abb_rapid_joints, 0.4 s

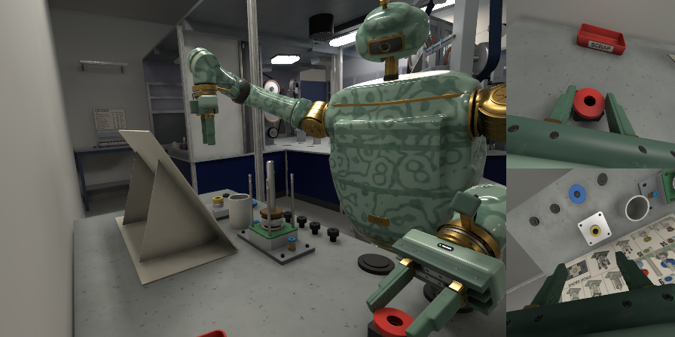R joints 150 60 -121 101 -107 119 -162, 477 -354 1073, 2 1 -100, 38 92 2, 74. L joints 58 60 -66 123 23 -54 -100, 586 209 885, 86 -27 -43, -31 -95 -1, 45. Torso joints 235. Base. Camera 893 317 1125, -64 -74 -18, -75 66 -5
T_ROB_R: MoveAbsJ [150.0,60.4,-121.1,100.8,-106.6,118.6,-162.0], vmax, fine, tool0;
T_ROB_R: g_MoveTo 74.2;
T_ROB_L: MoveAbsJ [58.2,59.8,-66.2,122.7,22.6,-53.8,-100.3], vmax, fine, tool0;
T_ROB_L: g_MoveTo 44.5;
Set_torso [235.5];
Set_base [0.0,0.0,0.0];

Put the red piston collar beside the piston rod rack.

T_ROB_R: MoveAbsJ [150.1,60.4,-121.1,100.9,-106.7,118.7,-162.1], vmax, fine, tool0;
T_ROB_L: MoveAbsJ [58.4,59.7,-66.5,122.8,23.2,-54.4,-100.6], vmax, fine, tool0;
T_ROB_L: g_MoveTo 59.5;
